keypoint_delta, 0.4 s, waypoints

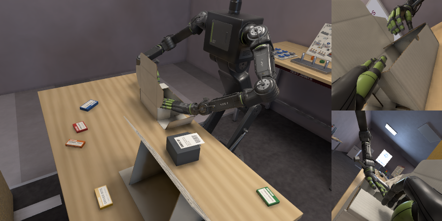R -39 620 1285, 29 75 -59, 35 -66 -67, 54, tips 15 -4 125, 21 63 124, 4 67 124, -13 63 122, -27 65 109. L 55 713 1091, -45 85 29, 78 53 -35, 29, tips 55 -104 74, 27 -143 97, 4 -154 102, -18 -145 97, -34 -123 86. Base. Camera 729, 2 53 85, 100 -3 0

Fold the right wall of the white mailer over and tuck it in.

R506503486485511531488534525t500504501i500499500m500499500r500499500l500499500 L504512501506504496498500500t502502501i500500500m500500500r499499499l500504504 B500500500
